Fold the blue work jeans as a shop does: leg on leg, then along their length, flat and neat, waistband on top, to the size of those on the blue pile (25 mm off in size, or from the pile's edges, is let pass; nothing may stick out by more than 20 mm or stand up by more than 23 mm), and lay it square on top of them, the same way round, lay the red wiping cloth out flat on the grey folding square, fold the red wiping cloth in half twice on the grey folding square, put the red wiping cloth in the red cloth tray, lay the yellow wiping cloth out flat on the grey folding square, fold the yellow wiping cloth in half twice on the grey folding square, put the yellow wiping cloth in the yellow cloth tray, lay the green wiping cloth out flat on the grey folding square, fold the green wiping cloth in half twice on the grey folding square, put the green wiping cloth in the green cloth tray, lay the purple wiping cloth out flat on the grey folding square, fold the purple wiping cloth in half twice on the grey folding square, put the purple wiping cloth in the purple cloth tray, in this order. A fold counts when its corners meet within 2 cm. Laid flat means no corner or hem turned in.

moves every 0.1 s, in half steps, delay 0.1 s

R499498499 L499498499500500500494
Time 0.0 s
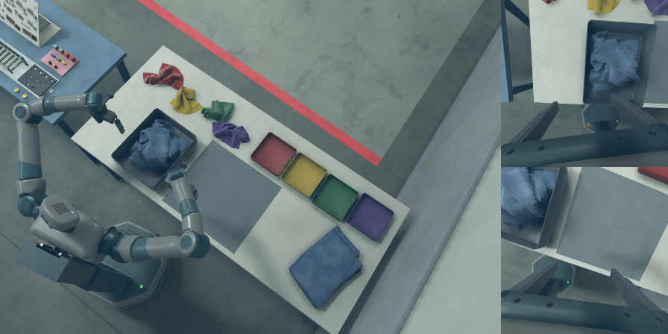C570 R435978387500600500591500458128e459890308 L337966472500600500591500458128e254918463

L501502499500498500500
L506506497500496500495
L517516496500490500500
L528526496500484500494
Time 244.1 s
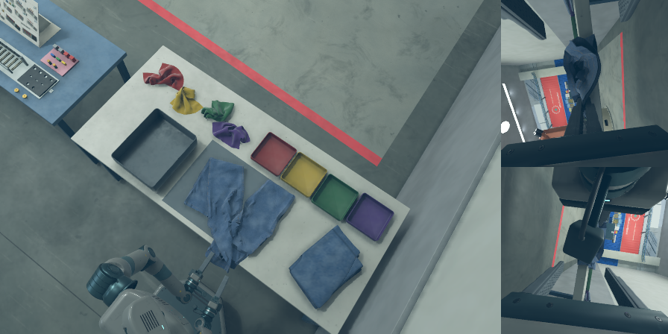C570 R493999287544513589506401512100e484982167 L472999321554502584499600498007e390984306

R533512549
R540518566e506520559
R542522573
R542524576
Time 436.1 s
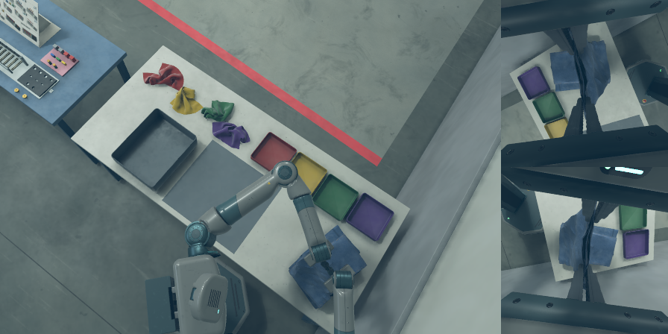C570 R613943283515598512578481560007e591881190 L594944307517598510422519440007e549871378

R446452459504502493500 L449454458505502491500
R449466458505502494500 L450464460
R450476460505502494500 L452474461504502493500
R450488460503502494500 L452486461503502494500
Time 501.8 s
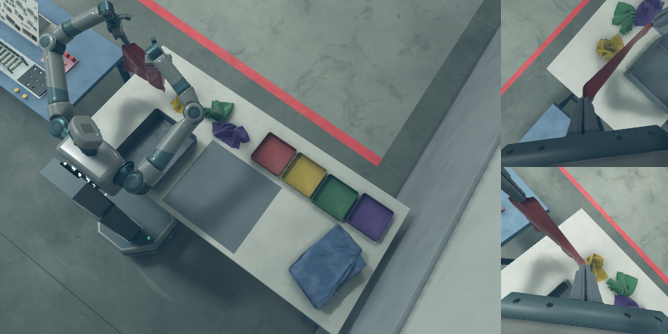C570 R400951554497595532600500507002e449917468 L348951591513599504525500403002e266915559

R514438405483500498500e514454470 L511440405499500504500e509448484
R518442403483498498500e516442458 L517446402499500504500e510440480
R522450401483500498500e522438449 L522452401497500506500
R525460404484500499500e524434441 L524460403
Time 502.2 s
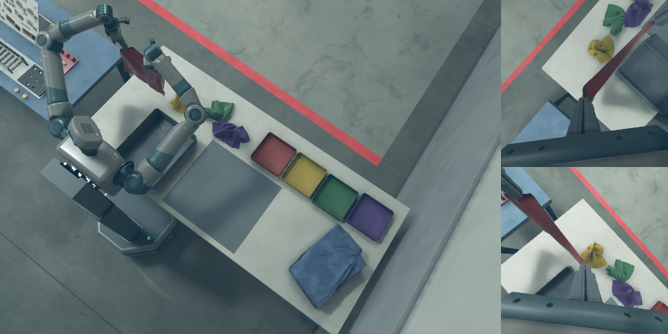C570 R402942540498597525600500508002e452910463 L350942577511599503525501403002e266908557

R528470407486500498500e528446439 L525470404497500506500
R531482407487500499500 L527480405
R532490405490500499500e540480442 L528488407497500506500
R538494402490500499500e543476429 L535492405497500506500
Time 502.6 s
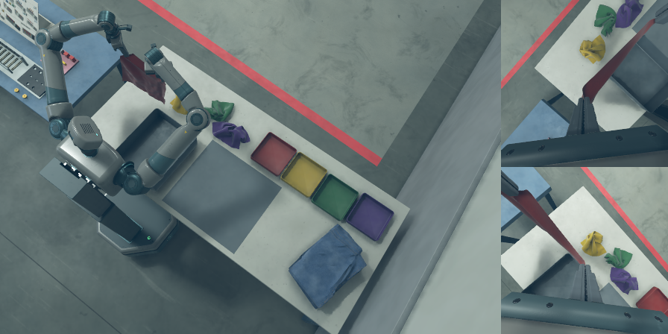C570 R406937526499598518600500508002e456900453 L354937562508600503525501403002e269901555

R541494399492500500500e543474420 L541494399497500506500
R543494396492500500500 L545494397497500506500
R545496397492500500500 L546494396497500506500
R545496403492500500500 L546496402497500506500e566466487
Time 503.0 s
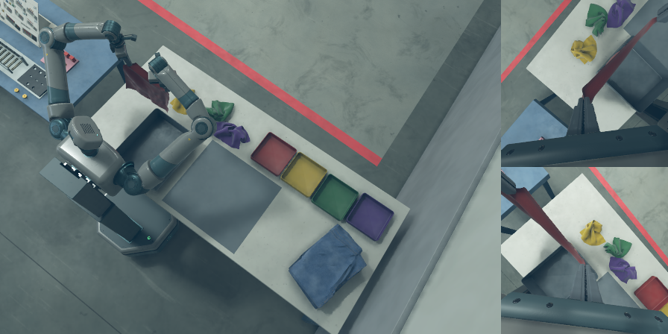C570 R412937511499599514600500507002e463897441 L360936547505600502525501403002e275897553

R544496410493500499500 L545498406496500507500
R540496420493500499500e531494433 L540498417497500506500
R534496431e521482433 L535496429497500506500
R526496445 L526494445
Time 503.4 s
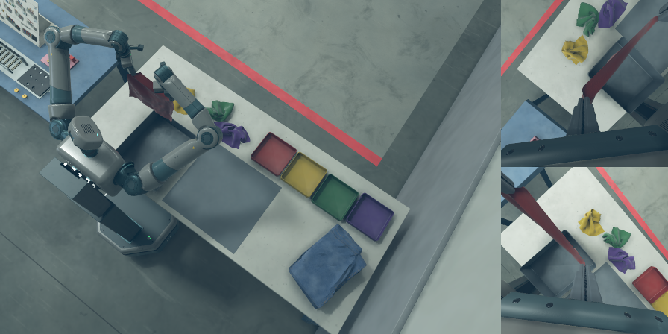C570 R419936497499599511600500508002e470897430 L367936534502600501525500403002e285892551

R517496461497500500500 L517496461
R509496476 L507496477
hold
hold
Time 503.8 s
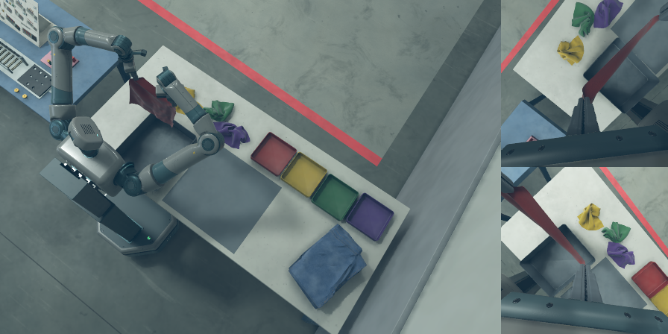C570 R422936491499600510600500507002e472895422 L370936527500600500525500403002e290889549

hold
hold
hold
R499500499
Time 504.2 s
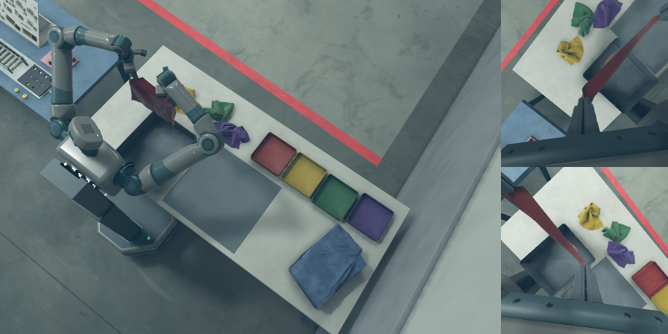C570 R422936491499600509600500507002e472895421 L370936527500600500525500403002e290889549

R497500500 L497500500
L496500502
hold
hold
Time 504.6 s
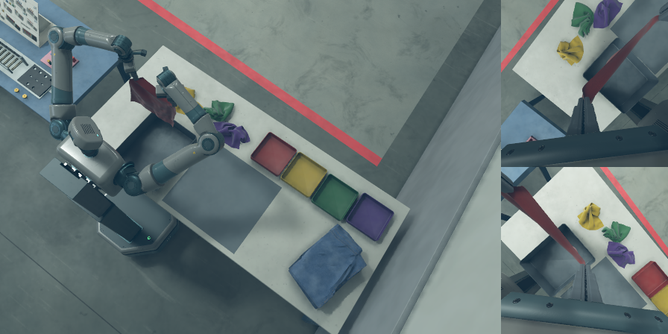C570 R422936491499600509600500507002e472895422 L370936528500600500525500403002e290889550

L497498497501500501500
hold
hold
hold
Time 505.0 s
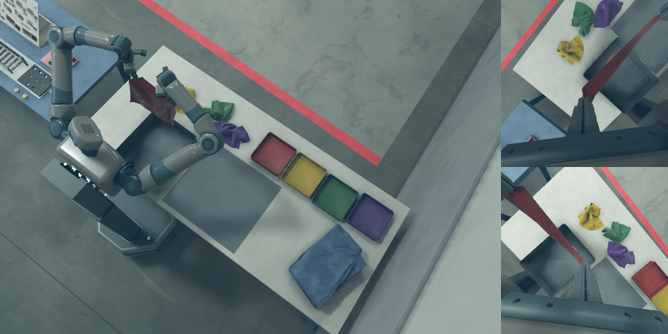C570 R422936491499600509600500507002e472895422 L370936528500600500525500403002e290889549

hold
hold
hold
hold
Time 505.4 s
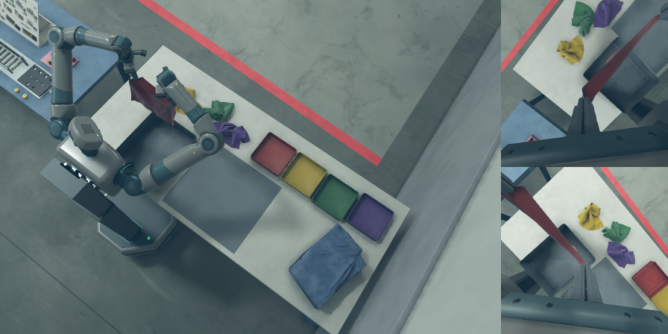C570 R422936491499600509600500507002e472895422 L370936528500600500525500403002e290889549

hold
hold
hold
hold
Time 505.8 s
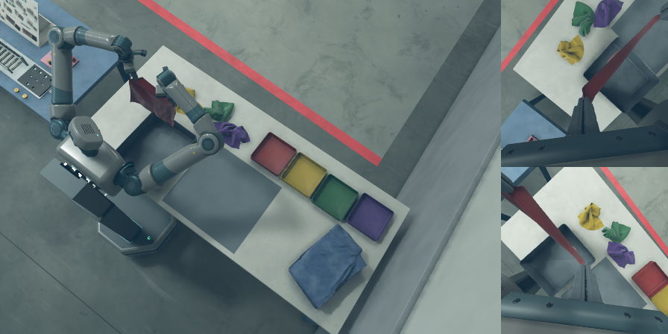C570 R422936491499600509600500507002e472895422 L370936528500600500525500403002e290889549

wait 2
B499496500
B496488500
B494480500
B492472500
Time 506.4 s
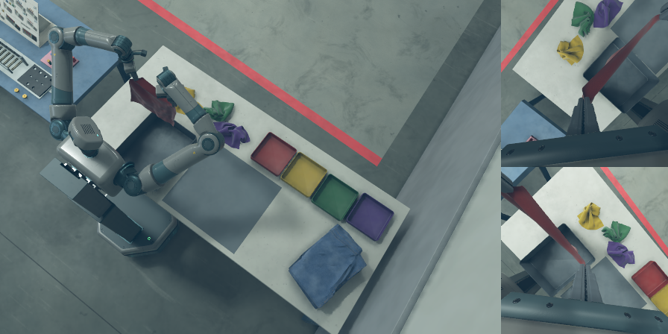C570 R423936491499600509600500507002e473895420 L370936527500600500525500403002e292889548

B490465500
B487458500
B485452500
B483446500
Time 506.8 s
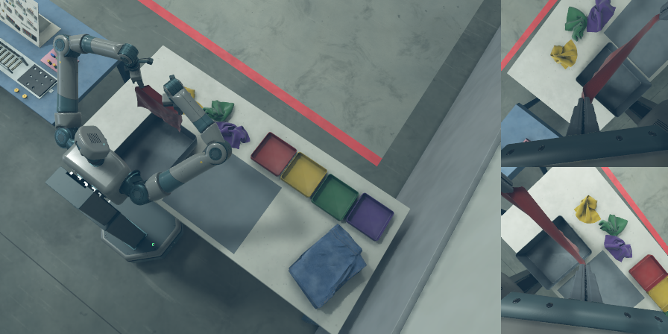C570 R432936478499600509600500507002e482895408 L380936515500600500525500403002e301889536

B482441500
B481437500
B480434500
B479431500
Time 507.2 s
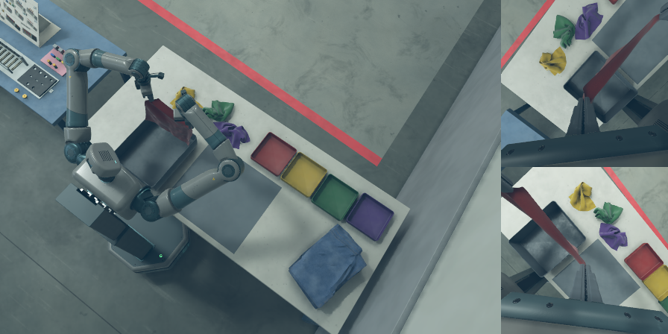C570 R447936458499600509600500507002e497895389 L395936495500600500525500403002e316889516

B479430500
B479429500
B479429499
B479430499
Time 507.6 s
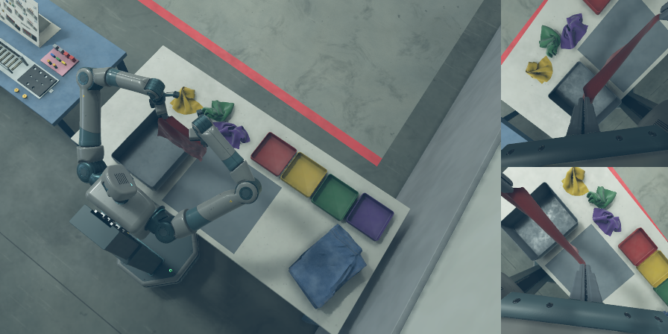C570 R466936434499600509600500507002e516895364 L413936470500600500525500403002e334889492

B480433500
B481436500
B482440500
B483445500
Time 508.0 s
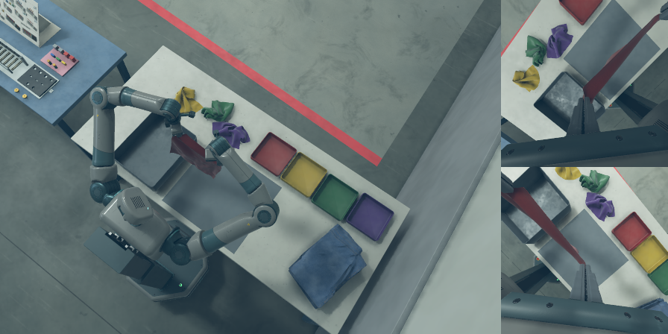C570 R484936410499600509600501507002e534895341 L432936446500600501525501403002e353889469

B485450500
B487456500
B489463500
B491471500
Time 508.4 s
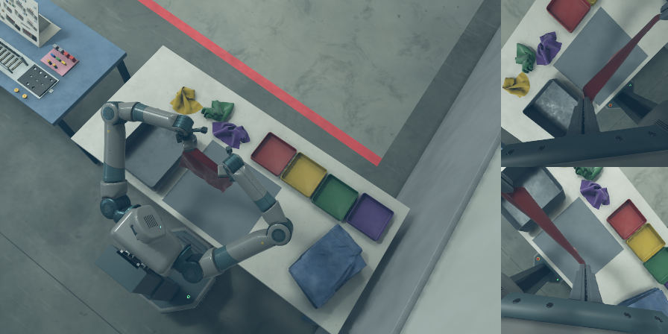C570 R498936392499600510600501507002e548895323 L446936429500600501525501403002e366889451

B493478500
B495486500
B498493500
hold
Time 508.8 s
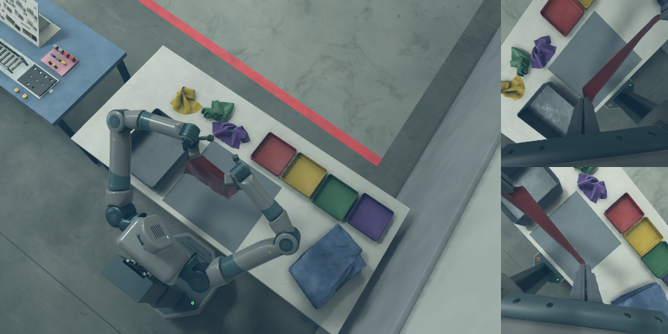C570 R504936384499600509600501507002e554895315 L452936420500600501525501403002e372889443

hold
hold
hold
hold
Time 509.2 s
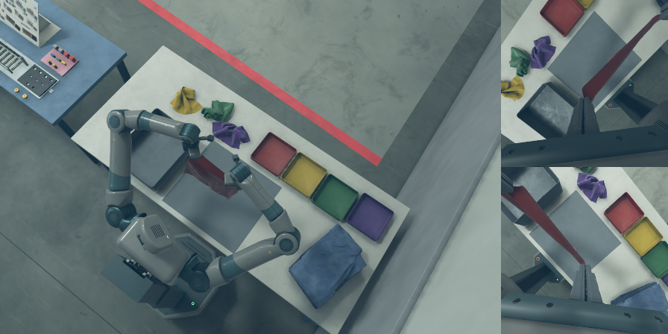C570 R504936384499600509600500507002e554895315 L452936421500600500525500403002e373889442

hold
hold
hold
hold
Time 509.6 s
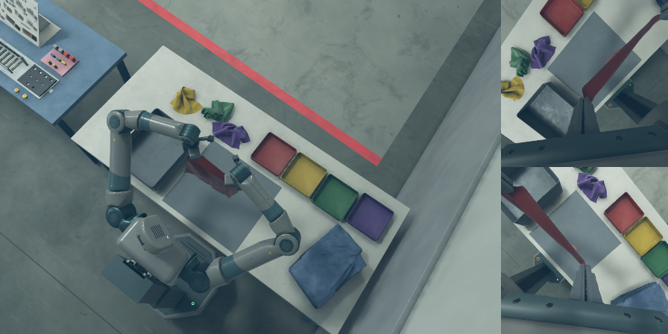C570 R504936384499600509600500507002e554895314 L452936420500600501525501403002e373889442

hold
hold
hold
hold
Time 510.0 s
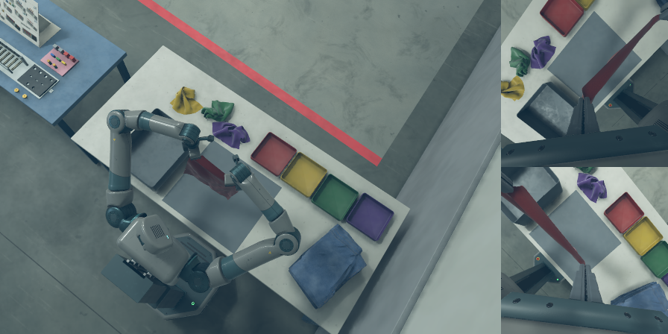C570 R504936384499600509600500507002e554895314 L452936420500600500525500403002e373889442

hold
hold
hold
hold
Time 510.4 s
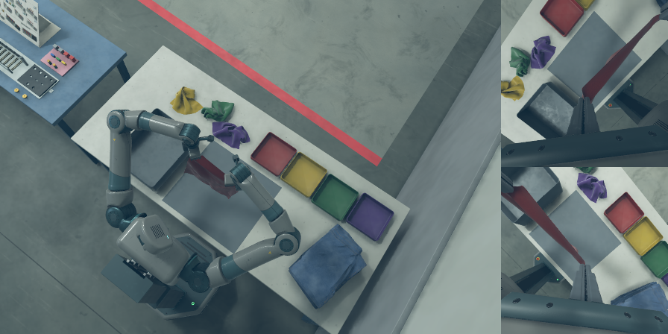C570 R504936384499600509600500507002e554895314 L452936420500600500525500403002e373889442

R497502492 L497502492
R496508483 L495508485
R494518471 L494518471
R491530457499498499500 L492528458500502500500
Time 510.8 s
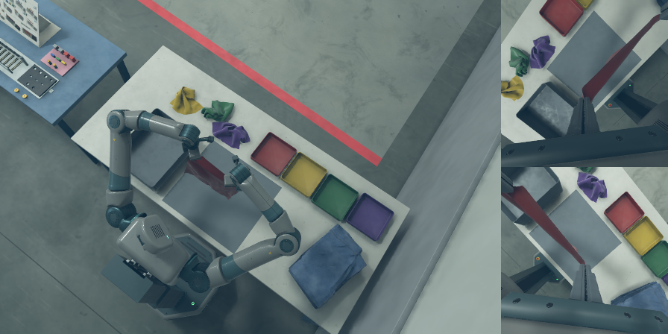C570 R504937383499600509600500507002e554895314 L452937419500600501525501403002e373889442

R489540444 L490540445
R489548435496496499500 L489548438
R488556433 L487556434500502500500
R490560431494496500500 L488562433
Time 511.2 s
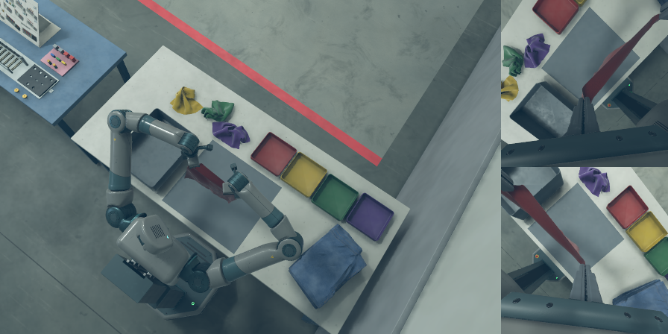C570 R503943375500600509600499509002e557898310 L450943411500600501524501403002e373890443

R490564434 L489566435500504500500
R492566438 L489568441e517512508
R493568448497498500500 L491568451
R495568458497496500500 L493568464497502500500
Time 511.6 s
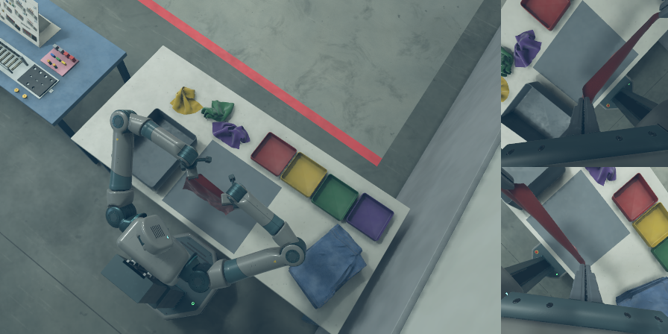C570 R501953365500600507600500510002e561902304 L449953402500600501523501403002e375891444

R499568472497496500500 L497568473499504501500
R502570483e515536492 L501570484
R502574491 L504572490
R501576496500498500500 L503574494500502500500
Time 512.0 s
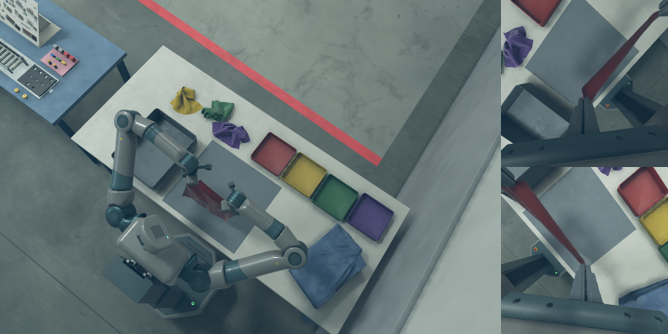C570 R501964361499600506599500512002e564908302 L449964398499600501521501402002e379895445

R501576499500496500500 L503576497e515540516
R502574504 L502576504500502497500
R508570518500496500500 L508572518500502497500
R514566532501496499500 L513568533500502497500
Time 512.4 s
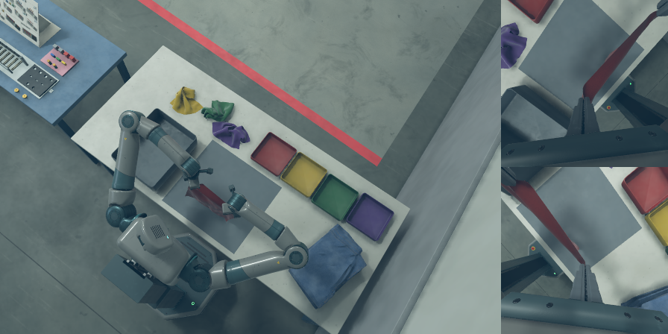C570 R502977361499600506599500513002e566914302 L450976398500600501520501402002e382901447

R522566550501496499500 L522566550500502497500
R530566562503494500500 L527564562501502496500
R536566571503494500500e504548528 L531564569
R539566576 L533564574501502496500
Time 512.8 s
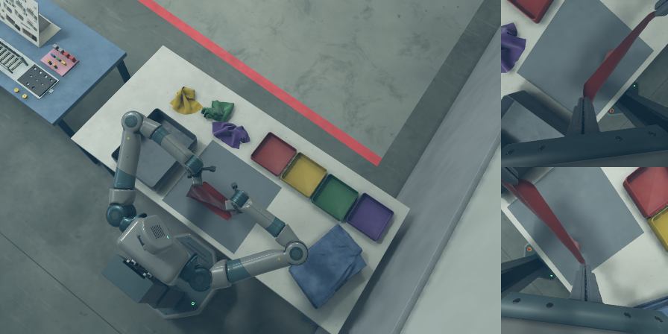C570 R506987369499600506599500516002e567922306 L454987406501600500519500402002e382909451

R536566576504496498500 L533566574
R533568574504496498500 L530568571501502496500e496552516
R532568572 L529572569503500494500
R530568571506498500500 L529574567
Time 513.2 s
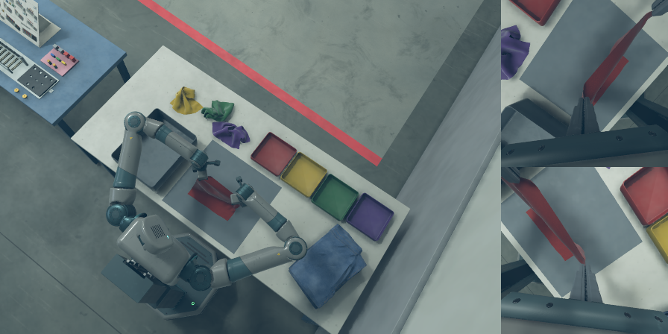C570 R512998381498600507598501518002e567929311 L459997417503600500518499402002e382918454

R531570569506498500500 L527574565503498494500
R531572569 L529572567503498494500
R533574568506498500500 L526572567503498494500
R531574567e489542536 L529570567503498494500
